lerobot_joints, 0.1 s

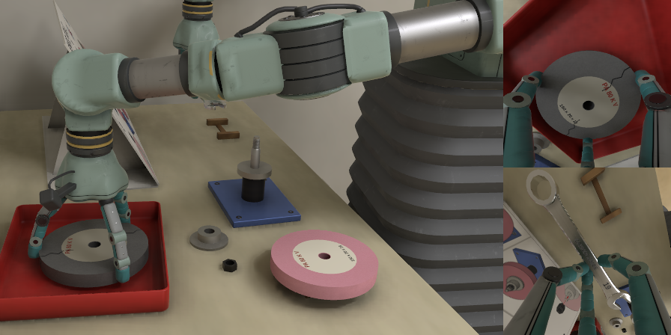R joints 86 50 -91 105 -127 105 72, 489 -271 123, -1 0 -100, -64 77 0, 9, tips 0 -5 145, 24 12 146, -5 3 145. L joints 80 12 -98 37 -115 91 -1, 661 177 28, -1 0 -100, 100 2 -1, 142, tips 0 82 146, 67 -38 148, -69 -38 146. Torso joints 432. Base. Camera 590 954 493, -17 -90 -40, -99 16 6
{"right_j1.pos": 86.4, "right_j2.pos": 50.1, "right_j3.pos": -91.2, "right_j4.pos": 104.5, "right_j5.pos": -126.6, "right_j6.pos": 105.2, "right_j7.pos": 71.7, "right_grip.pos": 7, "right_thumb_x.pos": 0.0, "right_thumb_y.pos": -5.4, "right_thumb_z.pos": 144.9, "right_index_x.pos": 24.4, "right_index_y.pos": 12.4, "right_index_z.pos": 145.9, "right_middle_x.pos": -4.5, "right_middle_y.pos": 3.0, "right_middle_z.pos": 145.4, "left_j1.pos": 80.3, "left_j2.pos": 12.2, "left_j3.pos": -97.6, "left_j4.pos": 36.6, "left_j5.pos": -115.0, "left_j6.pos": 91.4, "left_j7.pos": -1.4, "left_grip.pos": 100, "left_thumb_x.pos": 0.0, "left_thumb_y.pos": 81.8, "left_thumb_z.pos": 146.3, "left_index_x.pos": 66.7, "left_index_y.pos": -37.9, "left_index_z.pos": 147.6, "left_middle_x.pos": -69.5, "left_middle_y.pos": -38.5, "left_middle_z.pos": 146.5, "t1.pos": 432.5, "forward.pos": 0.0, "left.pos": 0.0, "turn_left.pos": 0.0}

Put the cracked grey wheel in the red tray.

{"right_j1.pos": 86.5, "right_j2.pos": 50.2, "right_j3.pos": -91.2, "right_j4.pos": 104.6, "right_j5.pos": -126.6, "right_j6.pos": 105.3, "right_j7.pos": 71.7, "right_grip.pos": 11, "right_thumb_x.pos": 0.0, "right_thumb_y.pos": 14.8, "right_thumb_z.pos": 131.2, "right_index_x.pos": -5.2, "right_index_y.pos": -3.0, "right_index_z.pos": 128.2, "right_middle_x.pos": 22.2, "right_middle_y.pos": -13.1, "right_middle_z.pos": 121.5, "left_j1.pos": 79.6, "left_j2.pos": 11.7, "left_j3.pos": -97.5, "left_j4.pos": 35.7, "left_j5.pos": -115.0, "left_j6.pos": 90.6, "left_j7.pos": -1.5, "left_grip.pos": 91, "left_thumb_x.pos": 0.0, "left_thumb_y.pos": 78.8, "left_thumb_z.pos": 147.3, "left_index_x.pos": 62.7, "left_index_y.pos": -35.4, "left_index_z.pos": 148.6, "left_middle_x.pos": -65.0, "left_middle_y.pos": -35.0, "left_middle_z.pos": 148.0, "t1.pos": 432.6, "forward.pos": -0.1, "left.pos": 0.1, "turn_left.pos": 0.0}
